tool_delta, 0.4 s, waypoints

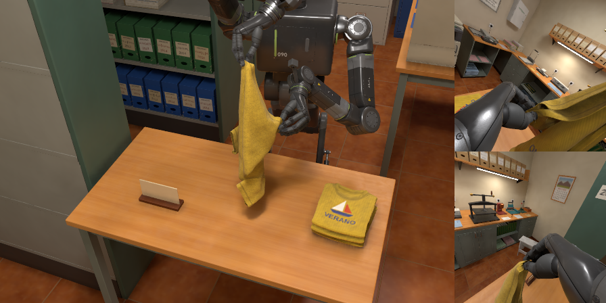R 16 679 1214, -14 87 -47, -96 -23 -13, 0, tips 16 42 125, 23 54 127, 3 47 126, -12 47 121, -28 49 109. L 121 907 1205, -74 32 -60, -62 3 78, 0, tips 16 -39 125, 22 -51 126, 3 -46 125, -13 -47 122, -27 -49 110. Base. Camera 1260, -3 64 77, 100 5 0

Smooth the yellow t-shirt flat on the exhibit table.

R486511503507503475500t506544471i496471486m502486492r500500500l500500500 L518471476485479514501t506455472i496528485m502512492r500499500l500500500
